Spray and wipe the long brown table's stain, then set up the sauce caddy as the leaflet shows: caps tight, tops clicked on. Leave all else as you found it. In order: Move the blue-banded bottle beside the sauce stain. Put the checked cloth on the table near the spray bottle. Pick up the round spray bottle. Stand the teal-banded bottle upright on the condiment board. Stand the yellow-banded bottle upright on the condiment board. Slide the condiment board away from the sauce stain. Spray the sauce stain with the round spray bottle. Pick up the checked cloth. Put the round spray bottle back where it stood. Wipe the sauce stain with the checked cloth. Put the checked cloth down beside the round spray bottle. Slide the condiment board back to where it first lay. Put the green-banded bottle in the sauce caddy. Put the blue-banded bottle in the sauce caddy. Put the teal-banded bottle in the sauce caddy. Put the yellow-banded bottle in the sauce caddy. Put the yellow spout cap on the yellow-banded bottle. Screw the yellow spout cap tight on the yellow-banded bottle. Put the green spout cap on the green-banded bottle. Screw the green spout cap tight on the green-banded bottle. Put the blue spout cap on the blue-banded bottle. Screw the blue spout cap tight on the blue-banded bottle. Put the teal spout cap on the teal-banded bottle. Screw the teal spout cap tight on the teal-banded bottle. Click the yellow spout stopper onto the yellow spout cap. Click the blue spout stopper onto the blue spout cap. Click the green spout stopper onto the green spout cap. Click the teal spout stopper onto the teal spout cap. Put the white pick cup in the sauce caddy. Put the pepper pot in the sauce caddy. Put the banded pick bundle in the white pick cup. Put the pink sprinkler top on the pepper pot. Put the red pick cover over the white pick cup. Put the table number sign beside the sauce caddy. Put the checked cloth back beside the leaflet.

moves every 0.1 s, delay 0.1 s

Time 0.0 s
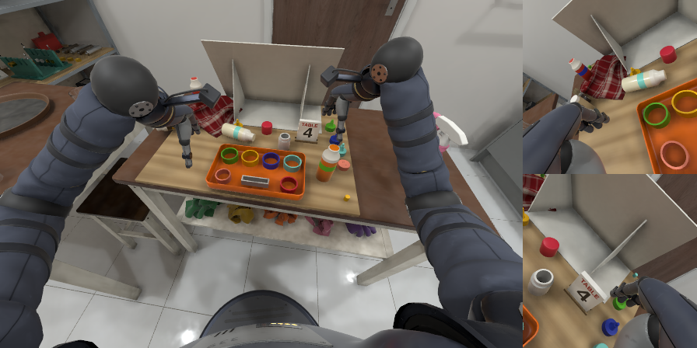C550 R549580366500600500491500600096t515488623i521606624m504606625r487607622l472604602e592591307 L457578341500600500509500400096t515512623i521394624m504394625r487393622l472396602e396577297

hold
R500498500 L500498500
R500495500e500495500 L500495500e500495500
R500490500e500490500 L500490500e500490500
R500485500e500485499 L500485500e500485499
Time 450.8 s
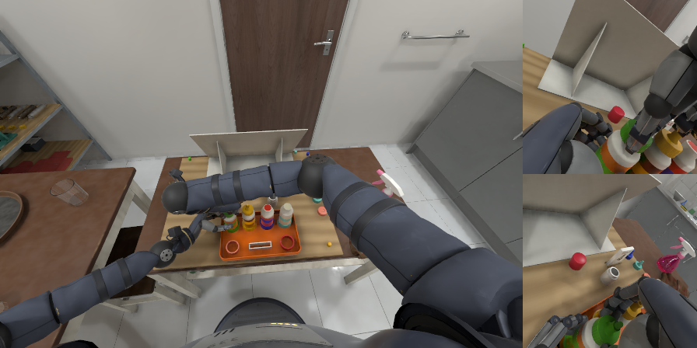C550 R472640330500600501581500559026t506525624i525565625m507568625r490543556l478542551e530580318 L471652330592535518520500402038t513482624i521429626m504429626r488430622l472412610e381605245

hold
Rt521531489
Lt505473493m500513495r500505499
hold
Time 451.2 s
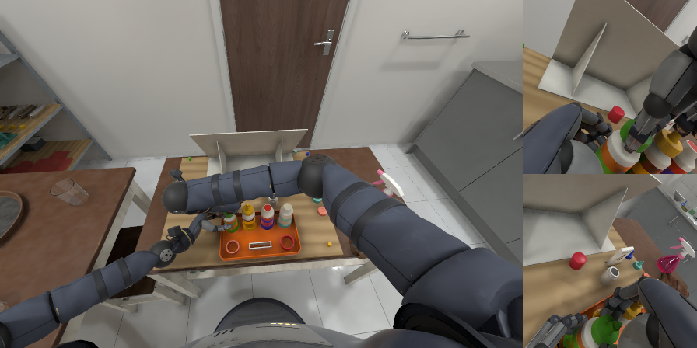C550 R472640330500600501581500559026t508525624i525565625m507568625r490543556l478542551e530579318 L471652330592535518520500402038t513482624i521429626m504428626r488430622l472412610e381605246

Rt520531489i496486495
R500500500t517527492i497488496m499486495 Lt505476495i500516496m501511496r500504499
Rt508511498i498495499m499494498 Lt502490499i500507499m500505499r500502500
Rt500499500i501500500m500501500 Lt500501500i500499500m500499500r500499500
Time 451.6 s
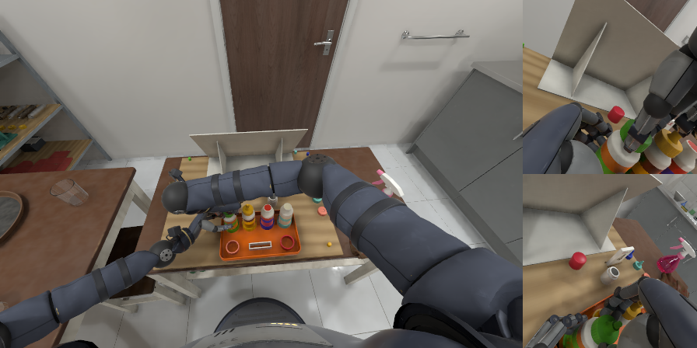C550 R472640330500600500581500559027t509525624i525566625m507568625r490543556l478542551e530579318 L471652330592535518520500402038t513482624i521429626m504428626r487430622l472412610e381605246

Rt500498500i500502500m500502500 L499501500t500502500i499498500m500498500r500498500l500498499
Rt501497500i500503500m500503500 Lt500503500i500497500m500497500r500496500l500497499
Rt501497500i500504500m500504500 Lt500503500i500496500m500496500r500496500l500495498
Rt503491500i500510500m500509500r500498503l500499501 Lt501509500i500489499m500489499r500488500l499490496
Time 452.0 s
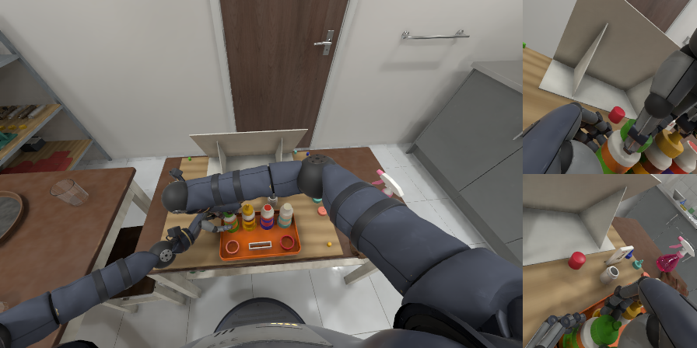C550 R472640330500600500581500558033t508522624i525568625m507570625r490543556l478542551e530580318 L470652330592535519520500402044t513485624i521426626m503425626r487427622l473412609e381605245

Rt504488500i499514500m500513500r500497504l501497503 Lt502516500i500482499m500484499r500486500l499486494
Rt505491500m500510500r500498507l501498505 Lt502517500i500481499m500482499r500480500
Rm499505500 Lt501510500r500485499l499491495
Rt502499500r500500504l500500502 Li500495500l500496498
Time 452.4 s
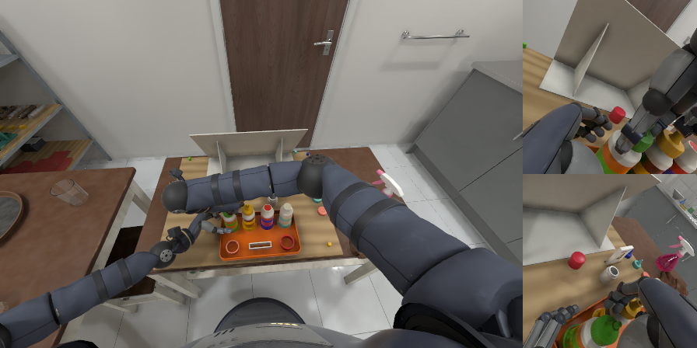C550 R472640330500600500581500558057t513511624i524582626m507583625r490540562l479539555e530580318 L470653330592535519521500402080t515502624i521406625m503407625r487408623l472398604e381605245

Rl500500502 Lm501498500
Rt501500500r500500502 Ll500499500
Rr500500502l501500502 Ll500502501
R500499500 Ll500504502
R500490500l500500501e499488504 L492497498l500504502
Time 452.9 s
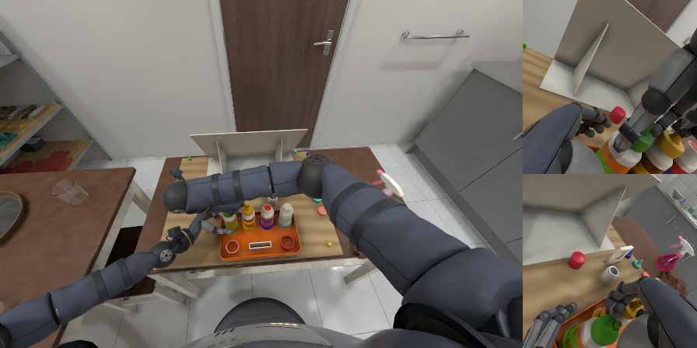C550 R472640330500600500581500558058t515510624i524583625m506583625r490540565l478539558e530580318 L470653330592535519521500402085t515503624i521403625m504404625r487402621l472398603e381605245

R500479500l500500501e499475508 L481494496l500503502
R500472500e499469509 L474493495l500502501
R500470500e501469508 L474492495t500499500i500501500m500501500r500501500l500498499
R505468502499499500500e505470508 L476486498500502506500l500502501
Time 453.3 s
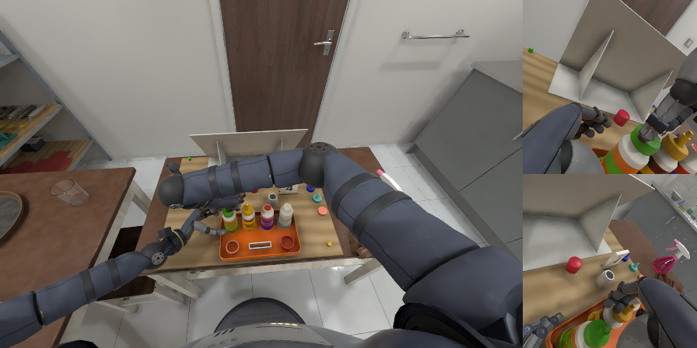C550 R472634330500600500581500558058t515510624i524583625m506583625r490540566l478539559e529571320 L465651329592535520521500402085t515503624i521403625m504403625r487402621l472401605e376599245

R512466506499498500500e512469509 L479478502501504513500t500497500i500502500m500502500r500503500l500499500
R520479510500496500500e520477509 L482479503501506515500t500495501i500502500l500504502e494493479
R527498514500495500500 L483487502501507516500t500498500m500502500l500501500e500504477
R531510516499494499500e531494507 L480493503501506517500t500498500i500502500m500502500r500503500l500502501e500502485
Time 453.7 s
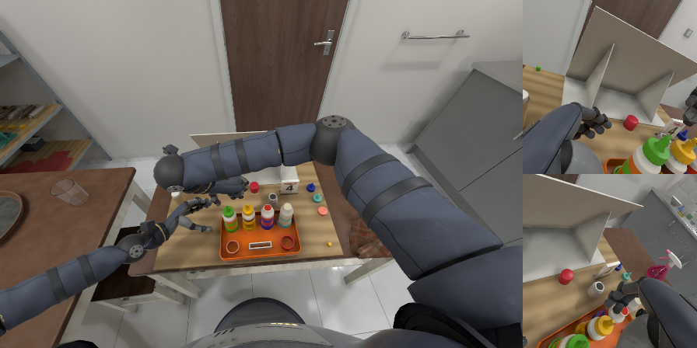C550 R476620333499600500579500561058t515510624i524583625m506583625r490540566l479539559e534559324 L454644329586548515516503401080t515500624i521405625m504405625r487405621l472402606e371591240

R536514520500493500500e536493506 L476493505501507519500t500496500i500502500m500501500l500502501e495491496
R541517523500492500500t500501500m500499500e543495505 L473492506501508522500t500499500m500502500l500502501e491482504
R545519524500492500500e546500502 L472492506501509524500t500496500i500502500r500502500l500503501
R547519524500491500500e548501499 L472492505501509525500t500489500i500506500m500504500r500504500l500504501
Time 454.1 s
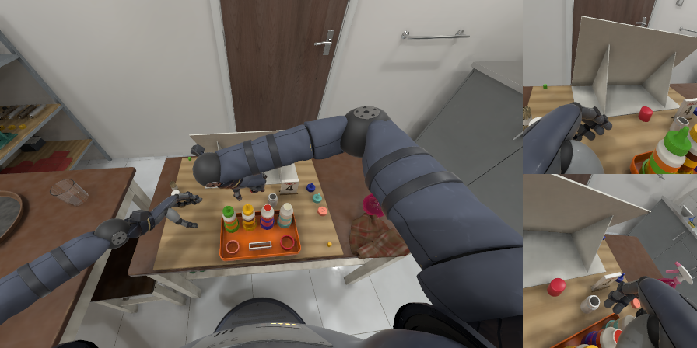C550 R492626341500600500573500569058t515510624i524583625m506583625r490540566l479539559e550557327 L443642330570571508503507400075t515497625i521407625m504407625r487408621l472406607e369588237

R547520524500491500500e545498497 L472492505501509525500t500498500i500504500m500504500l500502501
R546520523500491500500i500499500 L472493504501509525500t500493500i500505500r500504500l500502501
R545518524500491500500 L472493505501509524500t500502500i500502500r500502500
R545518524500491500500 L472493505501509524500t500498500r500503500l500504500
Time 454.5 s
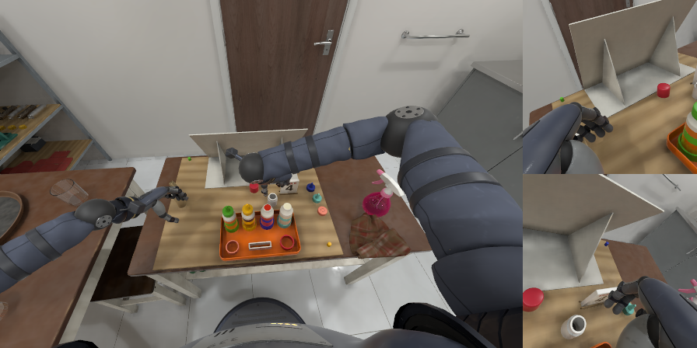C550 R511634351500600500563500578057t515511624i524583625m506583626r490540566l479539559e570556326 L430639332541591501487507401064t515491625i521413625m504411625r488412621l472409609e366581240

R546520524500492500500e538501488 L473494504501509525500t501491499i500505500m500504500l500503500
R546520524500492500500t500501500e535500487 L474494504501509524500t500501500i501500500m499500500
R545519524500491500500e533500486 L482496503501506516500t500503500i500501500m500503500
R545519524501491500500e531502485 L493499501500503507500m500502500
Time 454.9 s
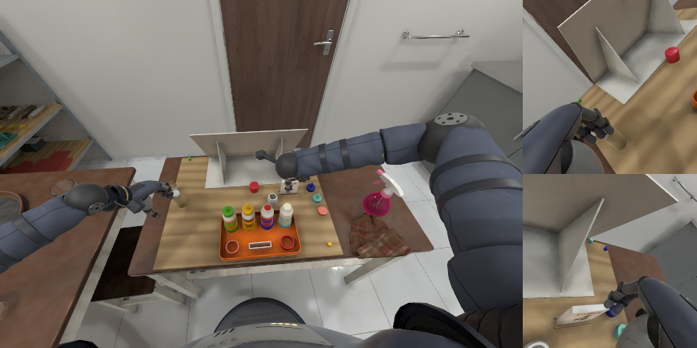C550 R531643362500600499552501585056t515511624i524582626m506583626r490540566l479539559e586557321 L416637334506600500473501404055t515486624i521416625m504414625r488415621l472413609e365577243

R546519524501491500500e526503486
R545519523500492500500e522503487
R531512515500494500500
R512504506
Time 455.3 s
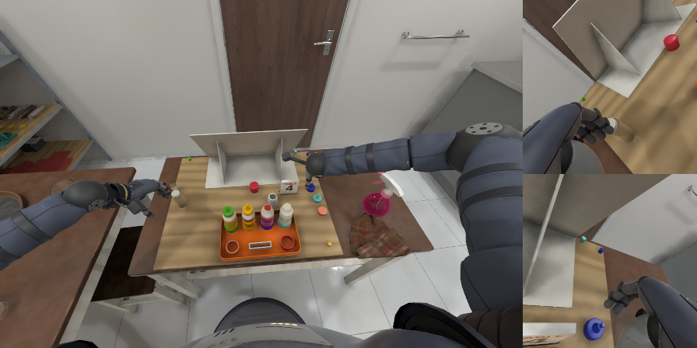C550 R550651372500600499541501591056t515512624i524582626m506583626r490540566l479539559e598558315 L414637334499600500470500405060t515491624i521416625m504415625r488415621l472413609e365577244

R501500501
hold
hold
hold
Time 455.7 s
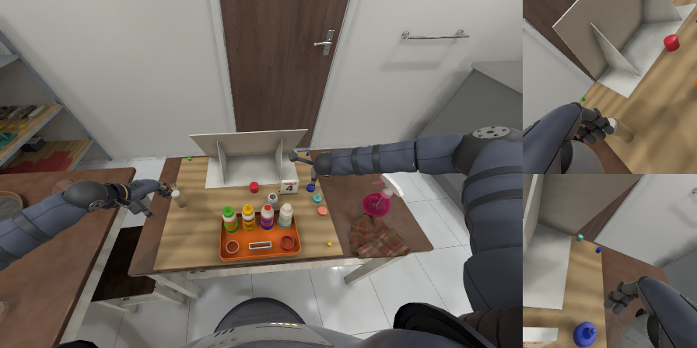C550 R553652374500600499538501592056t515512624i524582626m506583626r490540566l479539559e600559314 L415637334500600500470500405060t515491624i521416625m504415625r488415621l472413609e365577244

hold
L501500500
hold
hold
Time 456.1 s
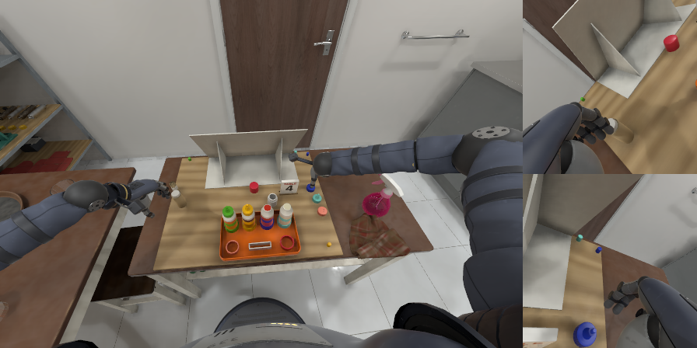C550 R553652374500600499539501592056t515512624i524582626m506583626r490540566l479539559e600559314 L415637334500600500470500405060t515491624i521416625m504415625r488415621l472413609e365578244

hold
R500511500
R500521501
R500525501
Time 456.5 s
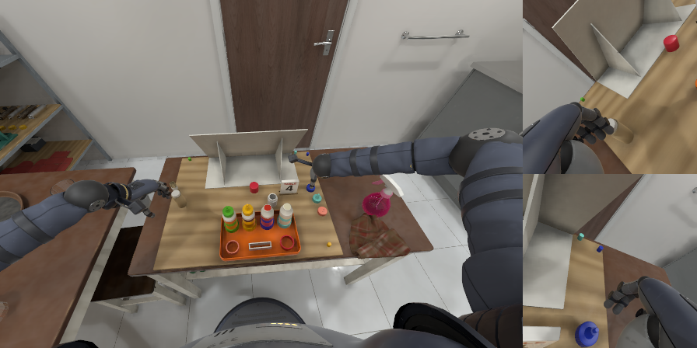C550 R553655374500600499538501592056t515512624i524582626m506583626r490540566l479539559e599560314 L415637334500600500470500405060t515491624i521416625m504415625r488415621l472413609e365578244

R500523501
R500523499
R500521499501500500500e491512503
R500513500
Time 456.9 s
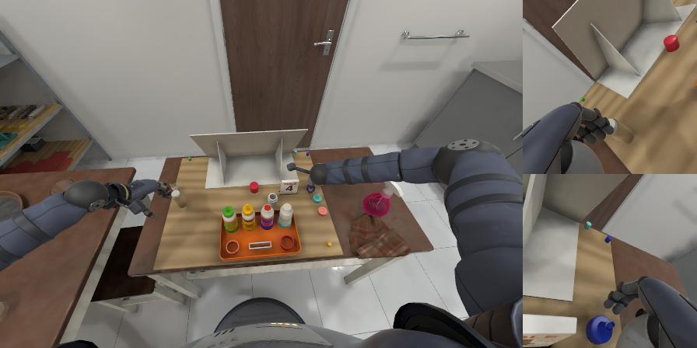C550 R553666374500600499539501592056t515512624i524582626m506583626r490540566l479539559e596567314 L415637334500600500470500405060t515491624i521416625m504415625r488415621l472413609e365578244

hold
R500500500
Rt500504500i500496500m500496500
R500500500t500505500i500495500m500495500
Rt500505500i500495500m500495500
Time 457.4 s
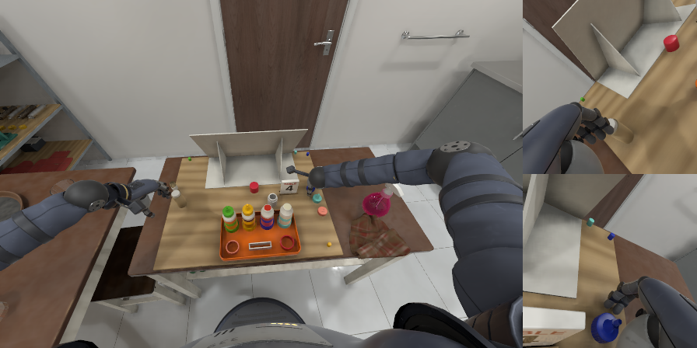C550 R553668374500600500538500592054t515512624i524581626m506582626r490540566l479539559e595568315 L415637334500600500470500405060t515491624i521416625m504415625r488415621l472413609e365578244

Rt500504500i500495500m500495500
Rt500504500i500495500m500495500
Ri500494500m500495500
Rt500504500i500494500m500494500
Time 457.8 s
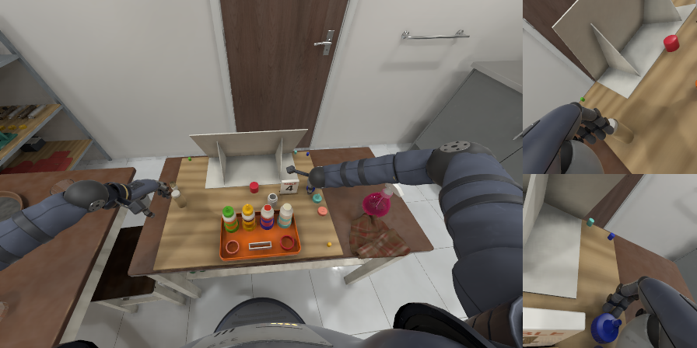C550 R553668374500600500538500592041t515518624i524574626m506575626r490540566l479539559e595568315 L415637334500600500470500405060t515491624i521416625m504415625r488415621l472413609e365578244

Rt500504500i500494500m500495500
Rt500504500i500494500m500494500
Rt500504500i500494500m500494500
Rt500501500i500499500m500499500
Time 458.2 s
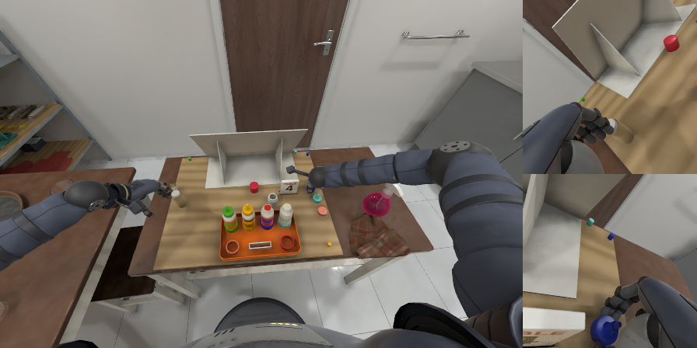C550 R553668374500600500538500592031t515522624i524567626m506569626r490540566l479539559e595568315 L415637334500600500470500405060t515491624i521416625m504415625r488415621l472413609e365578244

Rt501509498i499496498m500497498r500500499l500500499
Rt501518496i498493498m500494497r500500497l501500497
Rt502523494i498490497m500490496
Rt502521494i499489497r500500497l501501497
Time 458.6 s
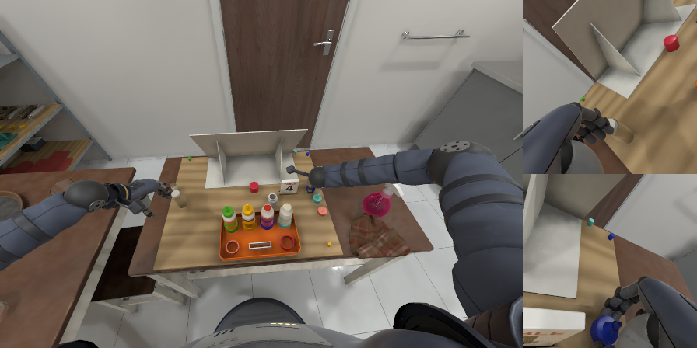C550 R553668374500600500538500592028t515523624i524566625m506567625r490540564l479539558e595568315 L415637334500600500470500405060t515491624i521416625m504415625r488415621l472413609e365578244

Rt502521494i499488496m500489496r500500497l501501497
hold
R500497500i498488497r500500497l500500498
R500482500
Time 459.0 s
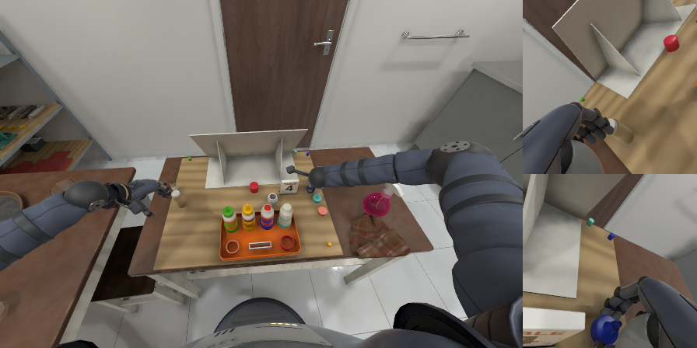C550 R553668374500600500538500592027t515524624i525566625m506567625r490540561l479540554e595568315 L415637334500600500470500405060t515491624i521416625m504415625r488415621l472413609e365578244

R500465500r500501497l500500498
R497457497500498500500e514474496
R493458493500495500500e512474496
R483463486500489500500r500501498l500501499e511477495
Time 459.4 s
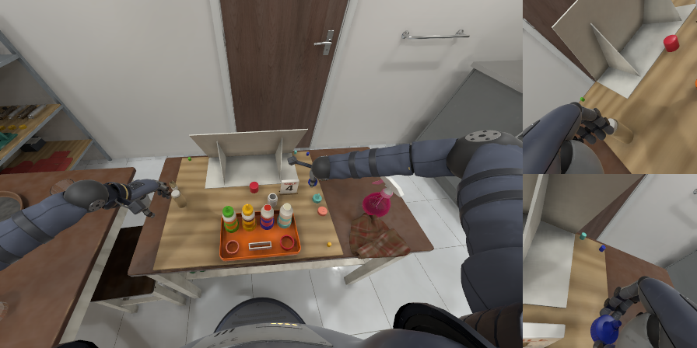C550 R552653373500600500537500593027t515524624i525566626m506567625r490541558l479540552e599561314 L415637334500600500470500405060t515491624i521416625m504415625r488415621l472413609e365577244

R473470479499482500500e509482495
R467477473499478500500e506485497
R463482471500476500500e502487499
R461484469500475500500r500502499l500501499e498489501
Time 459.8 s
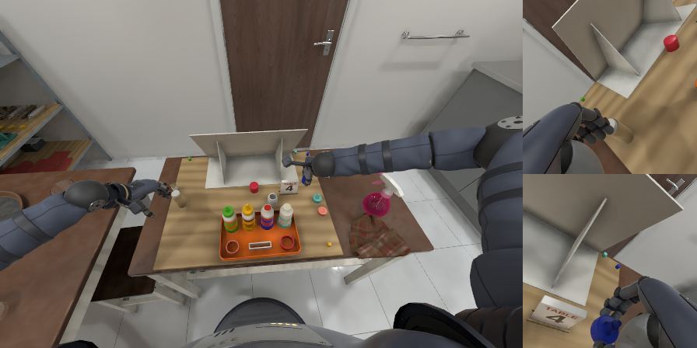C550 R540641364500600500511500599027t515524624i525566626m506567625r490542556l478541551e602552312 L415637334500600500470500405060t515491624i521416625m504415625r488415621l472413609e365577244

R461483470500474501500e496488502
R462484469499474501500
R462484469499474500500
R462485469500475500500
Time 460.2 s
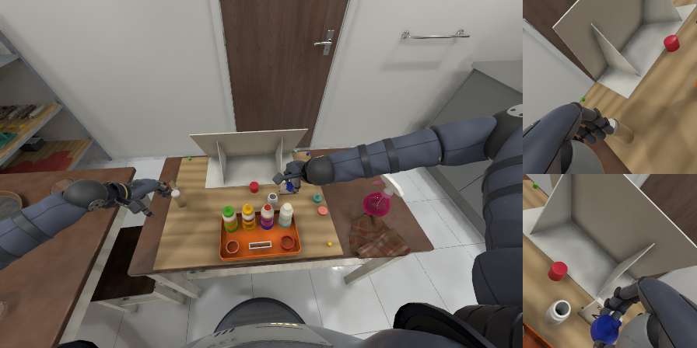C550 R524634350500600500473500596027t515524624i525566626m506567625r490543556l478542550e601547313 L415637334500600500470500405060t515491624i521416625m504415625r488415621l472413609e365577244

R462484470500475501500e486487507
R463487471499476501500e482485509
R467493473500478500500
R478508481500485500500
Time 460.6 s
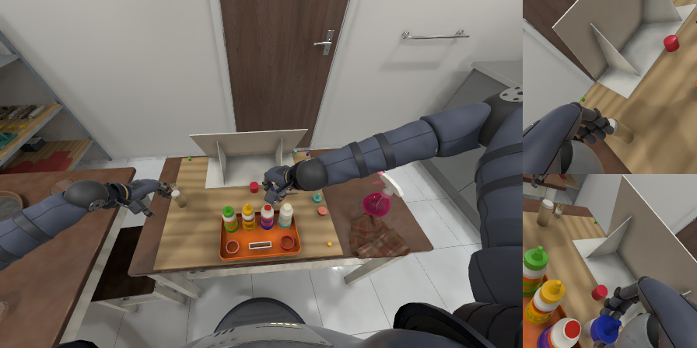C550 R508629338500600500440500580027t515524624i525566626m506567625r490543556l478542550e596543316 L415637334500600500470500405060t515491624i521416625m504415625r488415621l472413609e365578244

R490520491499493500500
R498517498
R500506500500499501500
hold
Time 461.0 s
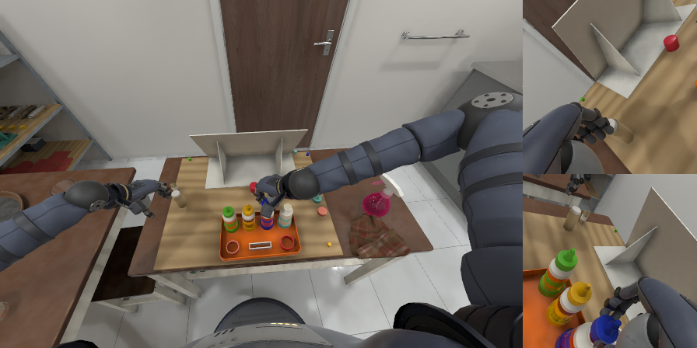C550 R504634334500600500432501573027t515524624i525566626m506567625r490543556l478542550e591546318 L415637334500600500470500405060t515491624i521416625m504415625r488415621l472413609e365578244

hold
hold
hold
R501501500
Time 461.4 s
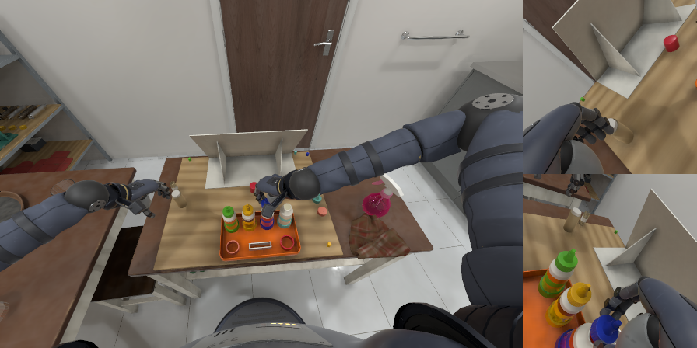C550 R504634334500600500432500573027t515524624i525566626m506567625r490543556l478542550e592547318 L415637334500600500470500405060t515491624i521416625m504415625r488415621l472413609e365578244

R502503499
R502505498
R501505499
R500506500
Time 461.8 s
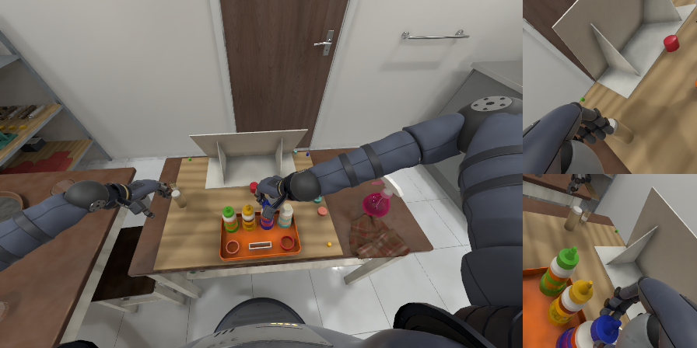C550 R504636333500600500432500573027t515524624i525566626m506567625r490543556l478542550e592548318 L415637334500600500470500405060t515491624i521416625m504415625r488415621l472413609e365578244

R500506500
R500506500
R500505500
R500504500
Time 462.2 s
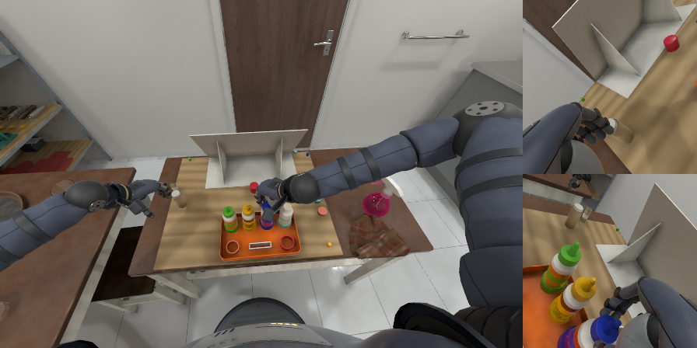C550 R504638333500600500432500573027t515524624i525566626m506567625r490543556l478542550e592550318 L415637334500600500470500405060t515491624i521416625m504415625r488415621l472413609e365578244

R500502500
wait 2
Rt501512497i499493498m500494498
Rt500501500i500499500m500499500
Rt500499500i500501500m500501500
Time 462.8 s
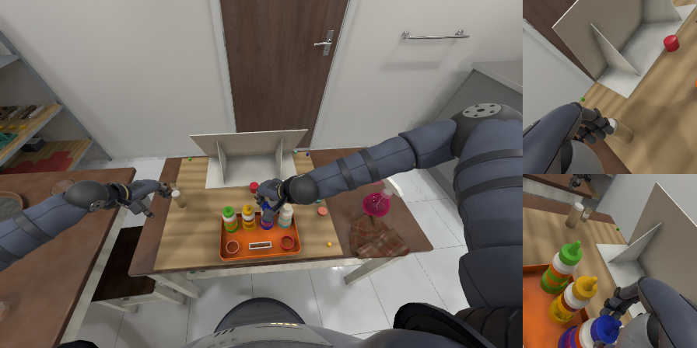C550 R504639334500600500432500573028t515524624i525566626m506567625r490543556l478542550e592551319 L415637334500600500470500405060t515491624i521416625m504415625r488415621l472413609e365578244

Rt500498500i500503500m500503500
Rt500498500i500504500m500504500
Rt500494500i500510500m500508500r500499502l500499501
Rt500489500i499512500m500510500r500498504l500499503
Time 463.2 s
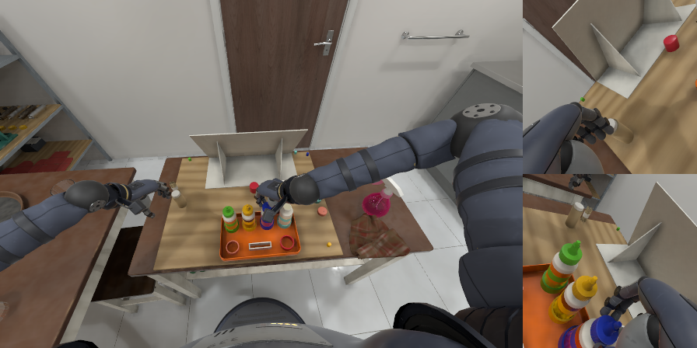C550 R504639333500600500432500573034t515520624i525568626m506570625r490543556l478542550e592551319 L415637334500600500470500405060t515491624i521416625m504415625r488415621l472413609e365578244

Rt500491500r500496505l501498506
Rt500498500i499504500r500498506l500499504
Rt500502500r500500504l500500502
Rr500501503l500500502
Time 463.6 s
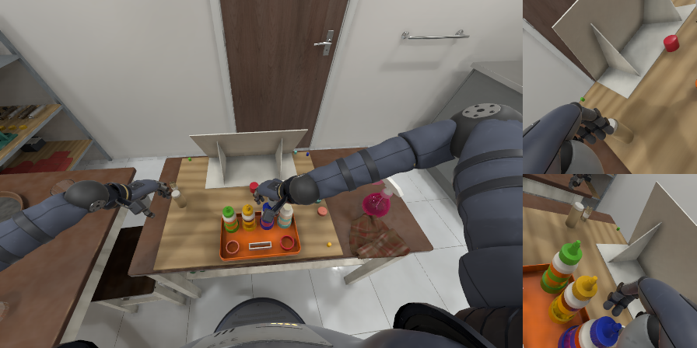C550 R504639333500600500432500573054t515511624i524580626m506579625r490540561l478540556e592551319 L415637334500600500470500405060t515491624i521416625m504415625r488415621l472413609e365578244

Rr500500502
R501492500500501501500m500501500r500500502
R503477500499502502500r500500502l501500502e506481496
R509472501497504507500t500497500i500503500m500504500
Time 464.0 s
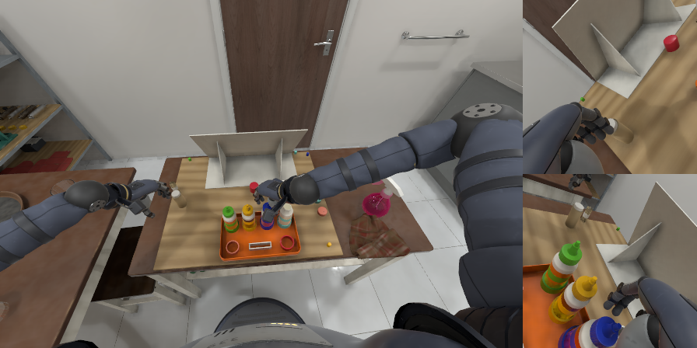C550 R504638333499600500432500573052t515513624i524580626m506580625r490540565l478540557e592550318 L415637334500600500470500405060t515491624i521416625m504415625r488415621l472413609e365578244

R517484502494507514500
R524499502492510519500t500494500i500506500m500506500l500499501
R527509502491511521500m500504500
R526513503490511522500t500494500i500506500m500505500
